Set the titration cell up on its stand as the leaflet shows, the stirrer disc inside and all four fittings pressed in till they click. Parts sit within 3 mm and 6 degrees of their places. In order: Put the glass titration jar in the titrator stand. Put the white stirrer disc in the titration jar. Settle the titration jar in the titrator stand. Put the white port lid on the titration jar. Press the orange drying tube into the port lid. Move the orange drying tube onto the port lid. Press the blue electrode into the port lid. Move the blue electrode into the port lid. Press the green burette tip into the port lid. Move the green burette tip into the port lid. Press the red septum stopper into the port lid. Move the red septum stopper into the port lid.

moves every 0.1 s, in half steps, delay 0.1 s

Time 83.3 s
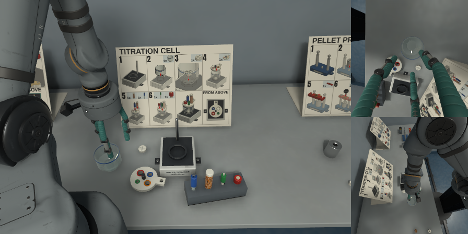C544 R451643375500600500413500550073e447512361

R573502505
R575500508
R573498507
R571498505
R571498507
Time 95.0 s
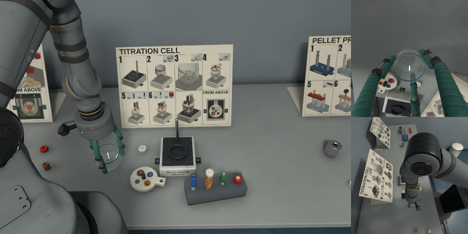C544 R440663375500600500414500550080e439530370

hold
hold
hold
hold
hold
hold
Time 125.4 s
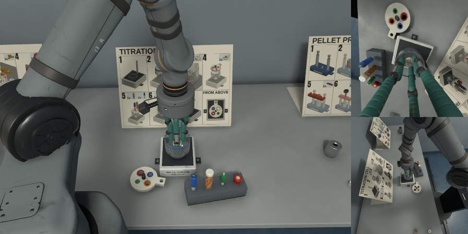C544 R497648379500600500414500550026e481520360

R501512502
R500512500
R499510498
R499510498
R500510500
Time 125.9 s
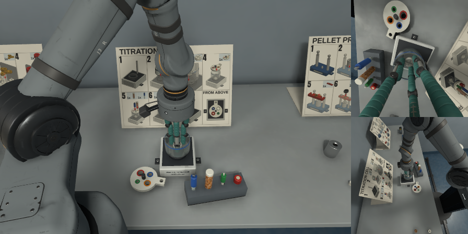C544 R497651379500600500414500550026e482523362

R500510500
R500510500
R500510500
R500508500
R500506500
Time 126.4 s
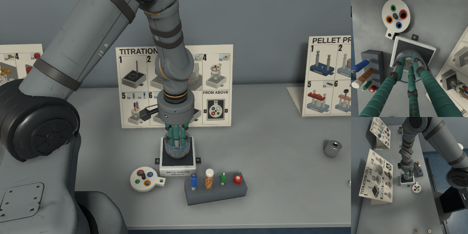C544 R497654379500600500414500550026e484525363

hold
hold
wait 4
R499498502
R499494502
hold
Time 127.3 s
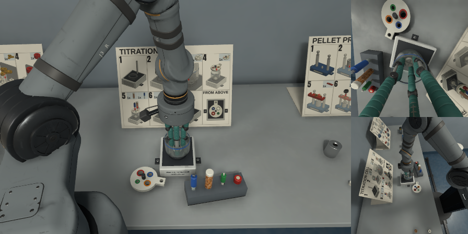C544 R497654379500600500414500550026e483525363

hold
hold
R500500500500500500515
R500500500500500500503
hold
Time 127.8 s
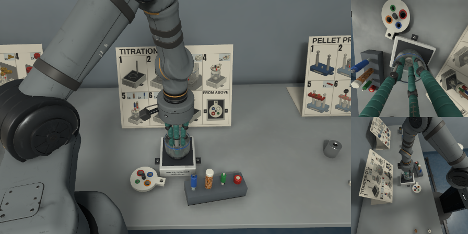C544 R497653379500600500414500550027e483525363

hold
hold
hold
R500496500500500500492
R502490499
R502482499
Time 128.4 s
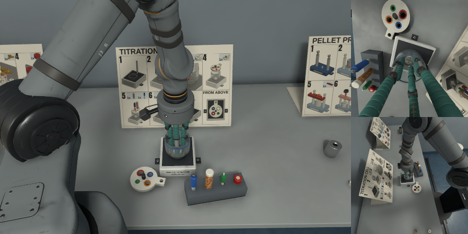C544 R497653379500600500414500550026e483524363

R501476498
R498470499
R500466500
R500466500
R501466498
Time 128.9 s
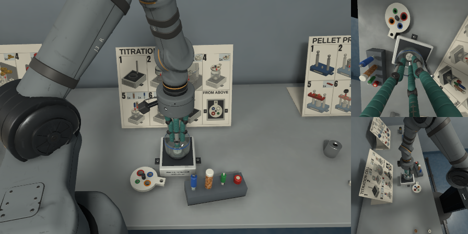C544 R497646379500600500414500550021e481519360

R500470500
R500474500
R499482502
R500490500
R502496501
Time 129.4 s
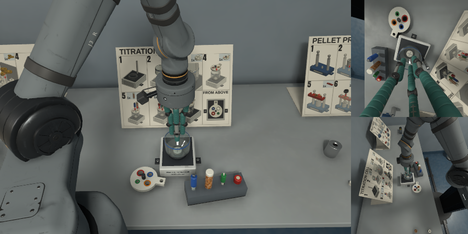C544 R497638379500600500414500550021e478514356

hold
hold
hold
R495500497500496500500
R486498492500492500540
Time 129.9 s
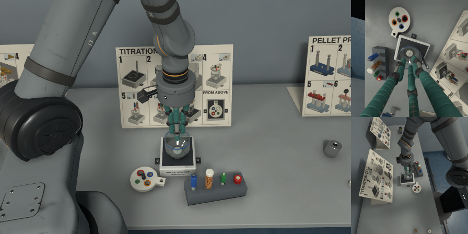C544 R498638379500600500413500550021e478513356

R474496483500488500540
R463496476500482500540
R455500469500476500540
R452502464500472500540
R450504464500470500540
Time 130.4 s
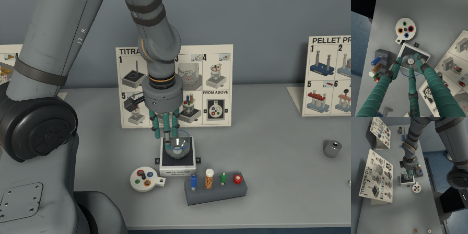C544 R488637372500600500406500535047e473511354

R450508464500470500540
R449510466498472499540e471500494
R455516467498472501500e473508493
R465532476499476502500
R476548483500482500500
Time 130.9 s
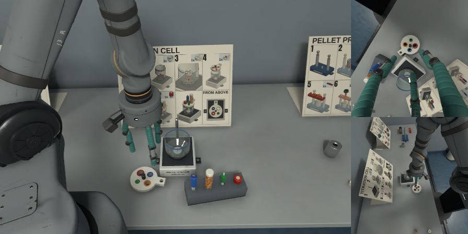C544 R475641363500600500400500508081e466509351

R485558488498486499500
R488560492500486500500
R488556492500486500500
R488550491500488500500
R493540494500492500500
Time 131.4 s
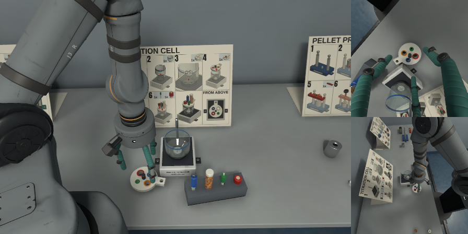C544 R471656360500600500400500494101e471522359

R496532499
R500528500
R500528500
R500526500
R500526500
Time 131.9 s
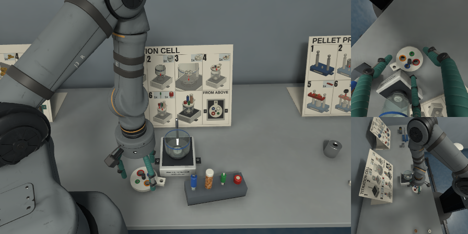C544 R470665360500600500400500491101e474532363

R500524500
R500520500
R500512500
R500508500
hold
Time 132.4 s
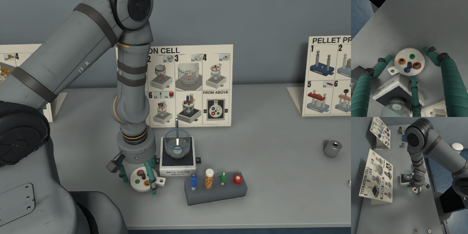C544 R471670360500600500400500492101e475538365

hold
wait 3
R500500500500500500472
hold
hold
hold
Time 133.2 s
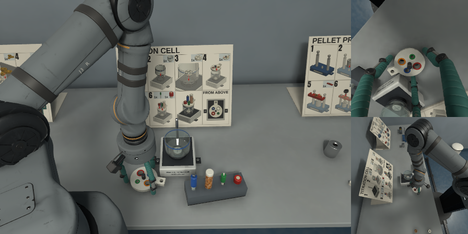C544 R471671360500600500400500492093e476538366

hold
hold
hold
hold
hold
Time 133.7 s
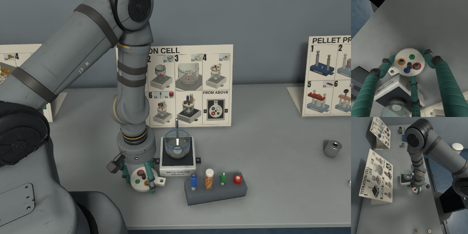C544 R471671360500600500400500492084e475538366

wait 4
R500494500
R500490500
R501484498
R501476498
R502468501
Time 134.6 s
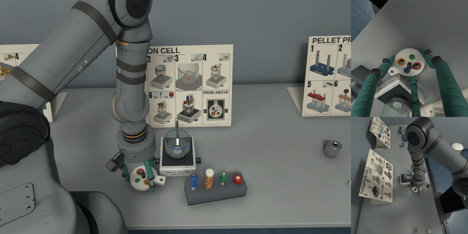C544 R471668360500600500400500492084e475536365

R499466502e484464483
R500464500e480464476
R498464499500498500500e476464475
R500464500500492500500e476466473
R501464502500486500500
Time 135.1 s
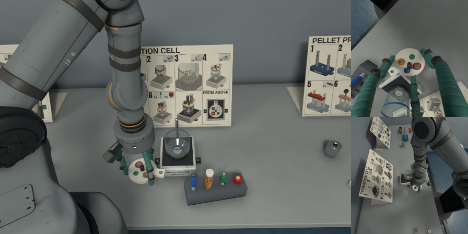C544 R471659360500600500401500490084e471527360

R504464501500478500500
R504464501500470500500
R504464501500468500500
R502464501498468499500
R501464502498466499500
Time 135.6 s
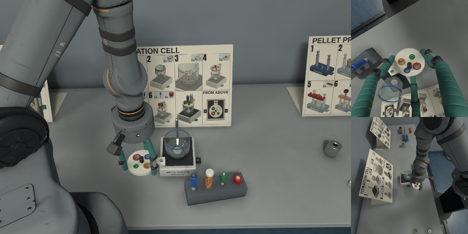C544 R471649360500600500406500466084e467517354

R503464503500466500500
R503466503500468500500e476476473
R505466503499468502500
R502462501500468500500
R505464503501466498500
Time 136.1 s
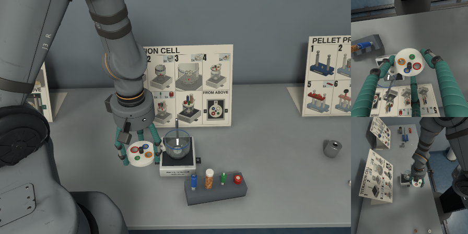C544 R472639361500600500421500438084e462509348

R511472507500466500500
R519480513499468502500
R526488517500468500500
R530494520500468500500
R531494523500468500500
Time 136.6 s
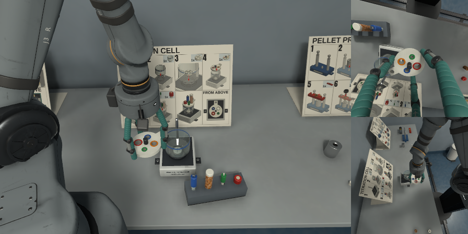C544 R477633364500600500445500417084e461505346

R533494523500468500500
R533494523502468501500
R533494523502468501500
R533494523502466499500
R531496523501466498500
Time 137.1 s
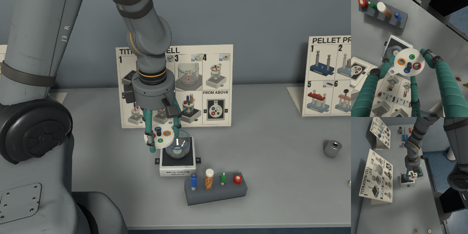C544 R486632370500600500473500404084e467506348

R533496523501468498500
R532496525500468500500
R534496526502468501500
R534496522502468501500
R523502515502472501500
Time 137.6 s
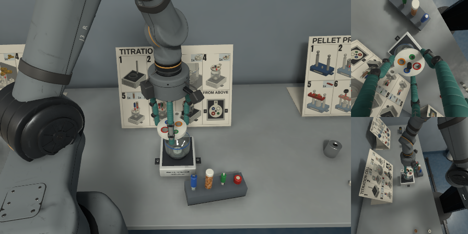C544 R495631377500600500504500400084e473508351

R512510509501476498500
R505514505501480498500
R502514501500484500500
R500510500500490500500
R500506500500494500500
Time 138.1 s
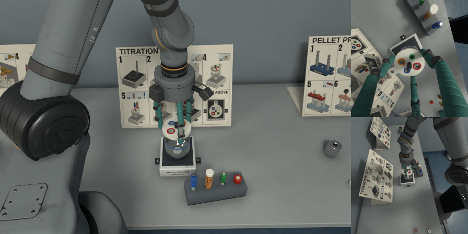C544 R497634379500600500524500403084e477510354

R498502499500496500500
R500500500
hold
hold
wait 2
Re494504498
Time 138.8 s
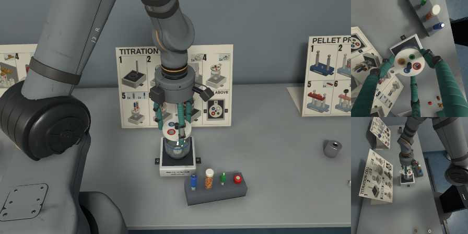C544 R498635379500600500526500404084e478511355

R500502500
R501504498
R502506499
R500506500
R498506499
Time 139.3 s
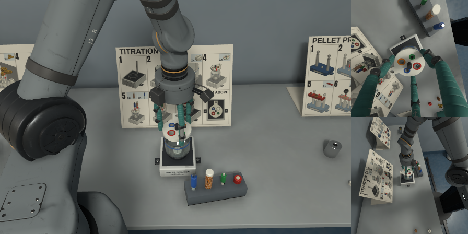C544 R498636379500600500527500404084e477512355

R498504499
R500504500
R500506500
hold
R502500499
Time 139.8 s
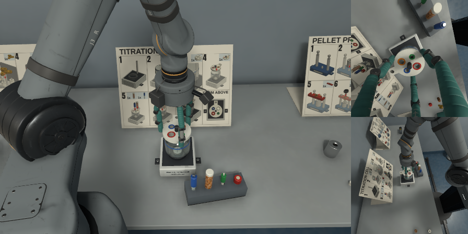C544 R497637379500600500526500404084e478513356

hold
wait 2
R502500501
R502502501
R502504501
R502506499
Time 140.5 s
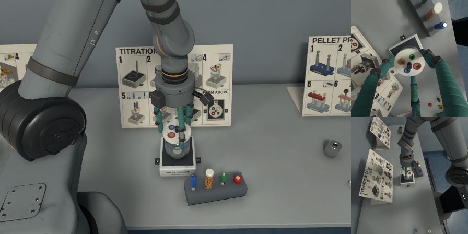C544 R497638379500600500527500404084e478513356

R502508499
R502508499
R502508501
R502508501
R502510501
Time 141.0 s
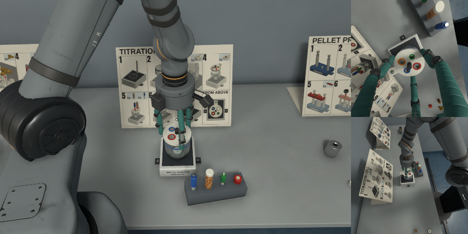C544 R497640378500600500527500404084e479514357

R502510499
R502508501
R502506501
hold
R502502501
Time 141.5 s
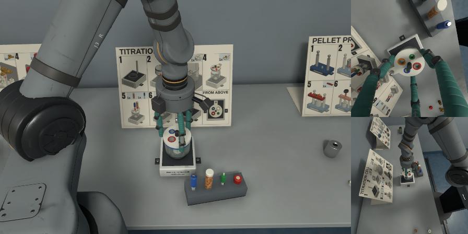C544 R497642379500600500527500404084e480516358

hold
hold
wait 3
R502502501500500500514
hold
hold
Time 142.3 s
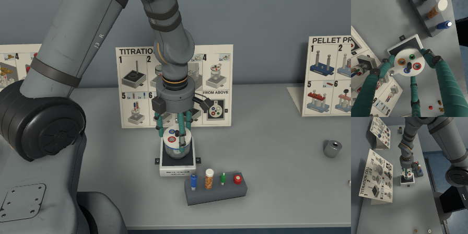C544 R498643379500600500527500404087e480516358

hold
hold
hold
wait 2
R501498498
R501494498
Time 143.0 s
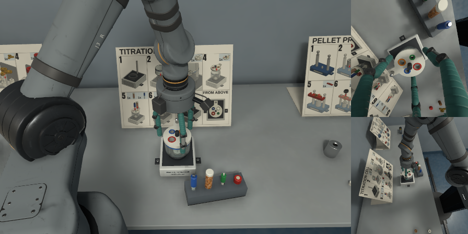C544 R498643379500600500527500404098e480516358

R498484499
R498476499
R500472500
R500472500
R499472502
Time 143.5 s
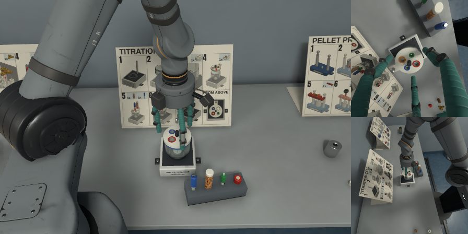C544 R498638378500600500527500404098e478513356

R499474502
R500482500
R500490500
hold
hold
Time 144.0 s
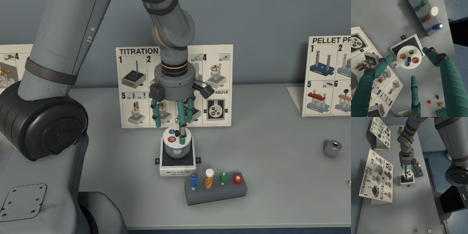C544 R498632378500600500527500404098e476509353

R500500500
hold
R500500500500502500460
R501500498500504500460
R503498495500508500460
R506496491500516500460
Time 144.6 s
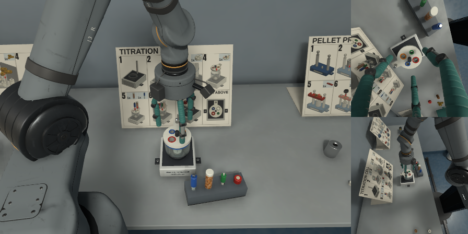C544 R498632378500600500525500403090e476509353

R509496488500524500460
R510496484500528500460
R512496480500532500465
R513494481500534500500
R513494481500534500500
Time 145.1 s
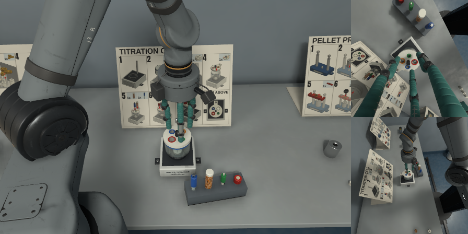C544 R501631374500600500500500400047e478508350

R513496481500534500500
R513498481498534499500
R513498481498534499500
R515500481500534500500
R516504479500534500500
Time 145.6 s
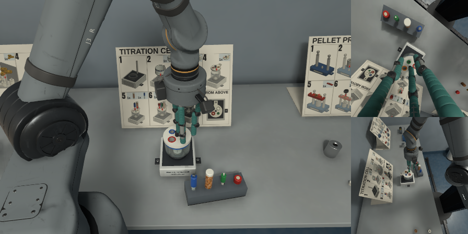C544 R504630369500600500468500405034e479507346

R516504479500534500500
R514502479500532500500
R516502479500534500500
R516502479500534500500
R516504479500534500500
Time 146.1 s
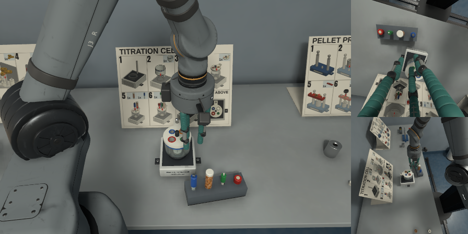C544 R508630364500600500442500419034e482508344

R514504479498534499500
R514502479498534499500
R514502479500532500500
R516502479500532500500
R516502479500534500500
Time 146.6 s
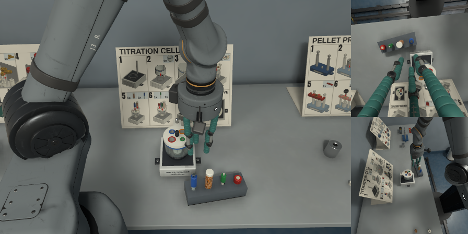C544 R512631358500600500419500441034e485508341

R516502479500534500500
R516504479500534500500
R516504479500534500500e505508489
R516510479500534500500
R514518479498534499500
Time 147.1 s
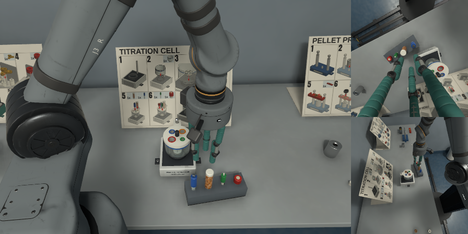C544 R517632353500600500405500470034e488509338

R515530481498534499500
R515538483500532500500
R509536490500522500500
R503530495501510498500
R501526498
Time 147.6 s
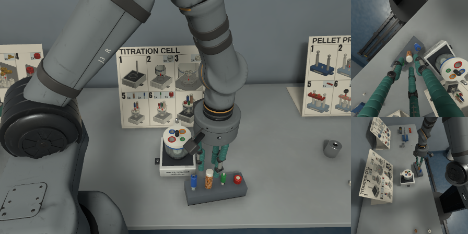C544 R520640348499600500400499499034e495514338

R498526499
R500526500
R500526500
R501524498
R501518498
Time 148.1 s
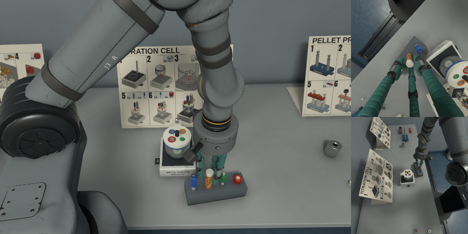C544 R520648348500600500400500500034e498519339

R501512498
R500508500
hold
hold
hold
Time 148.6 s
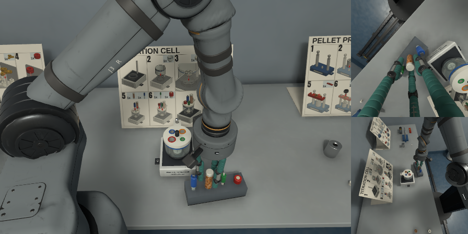C544 R520651348500600500400500500034e500522340

hold
hold
R499500502
R499502504
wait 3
R498498499500500500476
hold
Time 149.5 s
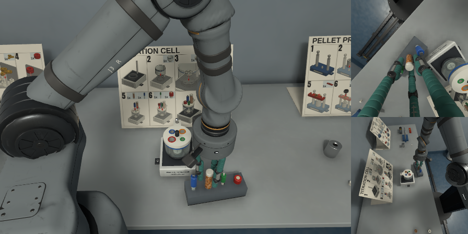C544 R520651348500600500400500500034e500522340

R500500500
hold
hold
hold
hold
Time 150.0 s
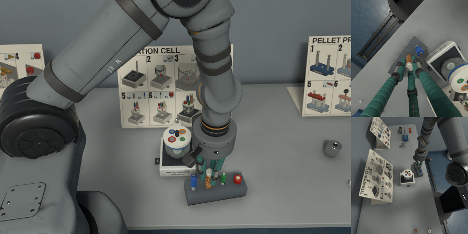C544 R520651348500600500400500500020e500522340

hold
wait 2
R500498500
R500494500
R500488500
R500482500
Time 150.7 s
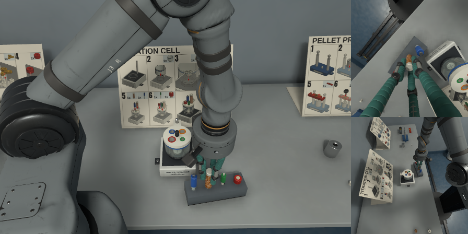C544 R520650348500600500400500500019e500522340

R500478500
R500474500
R500474500
R500472500
R499466502
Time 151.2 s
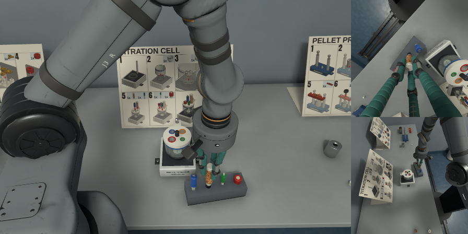C544 R520644348500600500400500500019e496517339

R497458503
R497448505
R497440505
R497438503
R497442505
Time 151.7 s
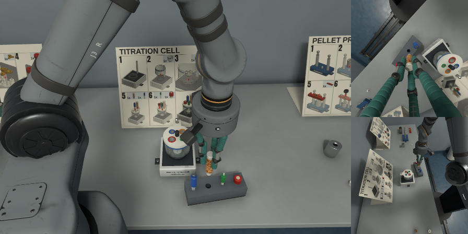C544 R519629349501600500400501500019e486507335

R493454519
R484466535
R477472546
R474474551
R472478550
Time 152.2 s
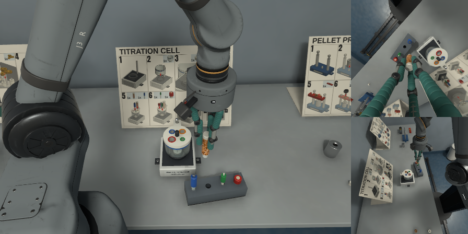C544 R516619356500600500400500500019e479503336

R474480551
R473488553
R473496555
R471502554
R469504552
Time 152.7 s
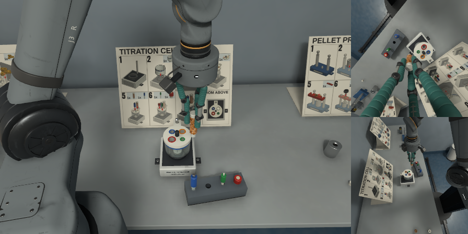C544 R508615370500600500400500500019e473503342

R472506550
R475506545
R484512529
R494516513
R501518504
